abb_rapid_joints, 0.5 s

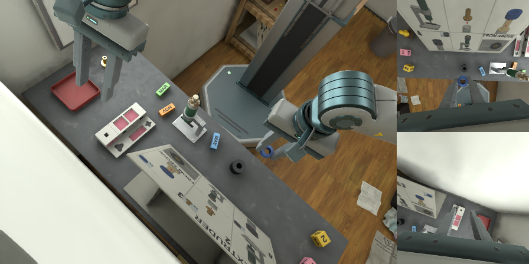R joints 53 7 -12 81 12 -112 2, 790 -238 1104, 33 -2 -94, 14 -99 7, 44. L joints 69 28 -77 96 72 -94 71, 613 121 1004, 0 0 -100, 10 -99 0, 30. Torso joints 870. Camera 919 11 1543, -39 -8 -92, -59 78 18
T_ROB_R: MoveAbsJ [52.9,7.4,-11.9,80.6,12.2,-112.0,1.7], vmax, fine, tool0;
T_ROB_R: g_MoveTo 44.0;
T_ROB_L: MoveAbsJ [68.9,28.2,-77.2,96.3,71.7,-94.1,71.1], vmax, fine, tool0;
T_ROB_L: g_MoveTo 29.9;
Set_torso [869.9];

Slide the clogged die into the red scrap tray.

T_ROB_R: MoveAbsJ [53.4,14.1,-33.8,90.3,34.9,-111.4,31.5], vmax, fine, tool0;
T_ROB_L: g_MoveTo 24.9;
